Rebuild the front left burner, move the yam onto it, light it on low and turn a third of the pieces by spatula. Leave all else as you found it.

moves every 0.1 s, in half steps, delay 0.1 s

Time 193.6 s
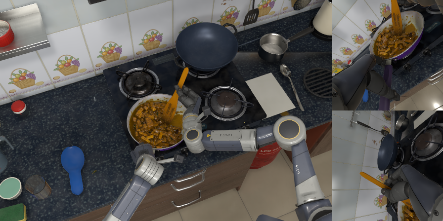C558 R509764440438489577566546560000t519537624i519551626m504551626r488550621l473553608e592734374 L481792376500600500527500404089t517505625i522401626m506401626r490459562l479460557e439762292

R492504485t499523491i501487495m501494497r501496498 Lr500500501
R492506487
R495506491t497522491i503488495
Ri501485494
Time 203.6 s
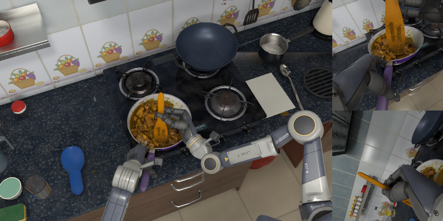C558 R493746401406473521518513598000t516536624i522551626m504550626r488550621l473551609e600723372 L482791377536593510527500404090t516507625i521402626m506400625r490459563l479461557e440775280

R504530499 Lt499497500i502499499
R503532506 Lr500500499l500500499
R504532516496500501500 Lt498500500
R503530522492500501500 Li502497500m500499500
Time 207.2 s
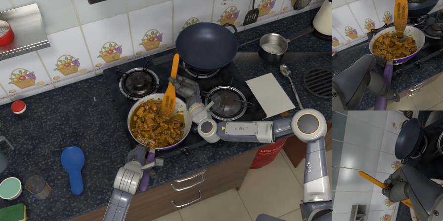C558 R502745434416478550541537583000t517537624i522552626m504550625r488549620l473551609e601719371 L482791376536592512531500405092t515506625i523400625m506399625r490459564l478461559e440776279

R454486407516486498500 L492500457
R454486407514486498500 L495500458t500499500i500503500m500504500e496504466
R456486407514486498500 L498500466t500501500i500502500m500499500
R458488411514486498500 L499500474i500501500m500499500
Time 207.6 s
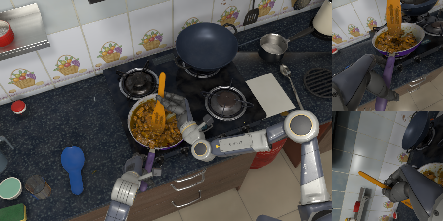C558 R491742413412475539533527591000t516537624i522552626m504550625r488549620l473551609e595718370 L480792367536592512532500405089t516505625i523400625m506402625r490460564l479461558e440778271

R467504430512490498500 L500498484
R480520452508492499500 Ll500500501
R493526475 Lt499499500i501503501m500503500
R501522494
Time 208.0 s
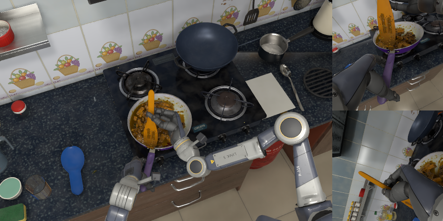C558 R484744400409473531526520594000t516537624i522552626m504550625r488549620l473551609e589719370 L479792364536592512531500405092t516506625i523399625m506400625r490459564l479461558e440778268

R506518511
R509512523
R512508529
R512506533 Lr500500501
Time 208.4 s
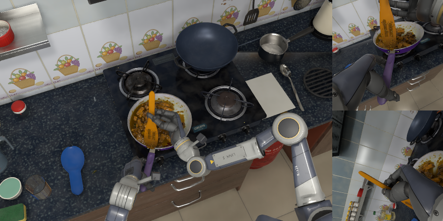C558 R485748403409473531526520595000t516537624i522552626m504550625r488548620l473551609e588722371 L479792365536593512531500405089t516506625i523400625m506403625r490460564l479461559e440778268

R513508537e506504503
R513512539e506506503
R513512541
R514510543
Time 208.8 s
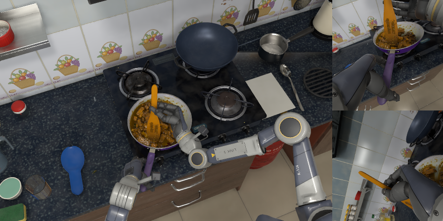C558 R487750411409473531526520595000t516537624i522552626m504550625r488548620l473551609e591723372 L479792365536592512531500405089t516506625i523400625m506403625r491460565l479461559e440778268

R513506541
R511498535
R504464514
R493432491
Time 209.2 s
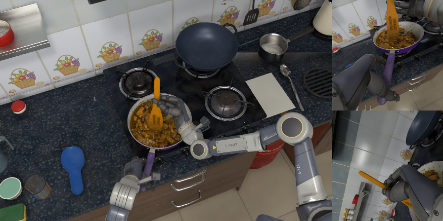C558 R489751420409473531526520595000t516537624i522552626m504550625r488548620l473551609e593725372 L479792365536593512531500405089t516506625i523400625m506403625r491460565l479461559e440778268

R471436465
R453460448
R440484441
R440500443
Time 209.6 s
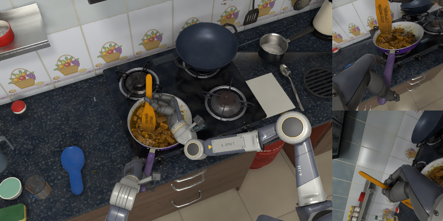C558 R481739412409473531526520595000t516537624i522552626m504550625r488548620l473551609e590719370 L479792364536593512532500405089t516506625i523400625m506403625r491460565l479461559e440778268

R460522459t497529486i497479490e449520493
R483538480e463526497
R497536494
R502526500
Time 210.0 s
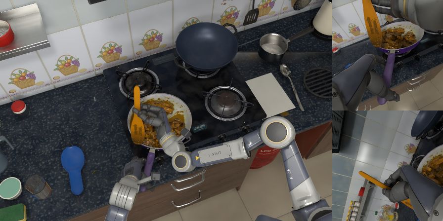C558 R473745405409473531526520594000t516537624i521552626m504550625r488548620l473551609e579722368 L479792365536592512531500405089t516506625i523400625m506403625r491460565l479461559e440778268

R507512507
R514504514
R519500524
R522502527
